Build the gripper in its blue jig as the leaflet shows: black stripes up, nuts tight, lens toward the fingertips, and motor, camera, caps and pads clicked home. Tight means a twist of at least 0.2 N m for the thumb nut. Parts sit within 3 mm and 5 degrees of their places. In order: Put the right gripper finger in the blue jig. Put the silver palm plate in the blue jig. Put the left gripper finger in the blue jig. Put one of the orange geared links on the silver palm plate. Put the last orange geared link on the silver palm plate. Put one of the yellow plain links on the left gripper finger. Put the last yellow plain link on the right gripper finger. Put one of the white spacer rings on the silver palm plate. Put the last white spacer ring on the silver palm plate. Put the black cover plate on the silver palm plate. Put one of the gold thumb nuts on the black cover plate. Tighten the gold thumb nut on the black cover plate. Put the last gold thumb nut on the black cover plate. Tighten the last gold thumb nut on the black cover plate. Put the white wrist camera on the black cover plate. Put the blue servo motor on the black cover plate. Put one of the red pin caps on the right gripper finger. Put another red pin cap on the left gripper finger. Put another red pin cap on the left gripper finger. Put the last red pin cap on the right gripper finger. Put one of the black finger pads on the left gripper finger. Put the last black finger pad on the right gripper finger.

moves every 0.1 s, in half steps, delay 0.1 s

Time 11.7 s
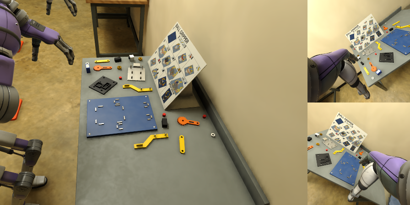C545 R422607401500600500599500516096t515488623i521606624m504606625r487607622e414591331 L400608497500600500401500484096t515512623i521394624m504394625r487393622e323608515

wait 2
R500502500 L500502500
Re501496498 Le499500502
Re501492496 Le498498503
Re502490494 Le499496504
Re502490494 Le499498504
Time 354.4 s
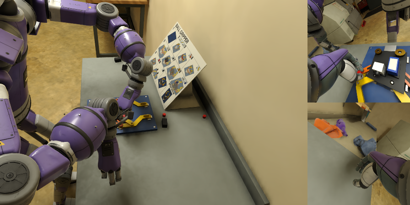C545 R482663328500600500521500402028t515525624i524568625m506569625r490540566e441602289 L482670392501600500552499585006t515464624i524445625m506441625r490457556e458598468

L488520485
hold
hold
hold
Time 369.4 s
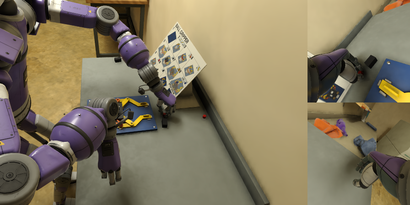C545 R482663328500600500521500402028t515525624i524568625m506569625r490540566e441602289 L530681413501600500405501531007t515466624i524443626m506443625r490458557e458599468

L500478500
L498474499
L498480499
hold
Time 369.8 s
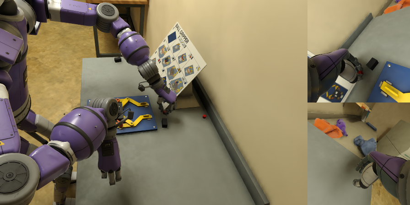C545 R482663328500600500521500402028t515525624i524568625m506569625r490540566e441602289 L529676413501600500405501531007t515466624i524443626m506443625r490458556e458597469

hold
hold
L485492504
L464484510
L442482519
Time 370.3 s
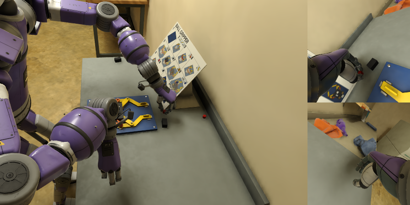C545 R482663328500600500521500402028t515525624i524568625m506569625r490540566e441602289 L527675414501600500405501531007t515466624i524443626m506443625r490458556e457595474

L424488523t500488496i498507497r500499500e480480561
L410488526t500487496i498508497
L399488528t501485495m500506498
L395488530i498509497
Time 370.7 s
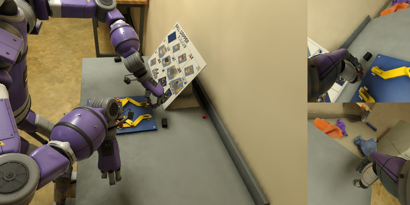C545 R482663329500600500521500402028t515525624i524568625m506569625r490540566e441602289 L512672418501600500405501531007t514466624i524443626m506443625r490457556e453592484

L391490530e460492562
L387490528501502503500m500507497e460492555
L394492525e459500550
L407498524e463508540
